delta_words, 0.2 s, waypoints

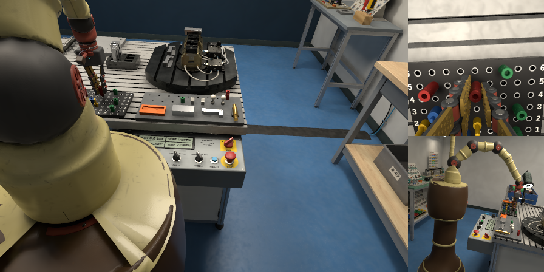R -421 553 886, 0 100 0, 100 0 -3, 16. Base. Camera 1505, 3 67 74, 100 -4 0

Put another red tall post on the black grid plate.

R down 6 tipaway 0 close 16 B500500500
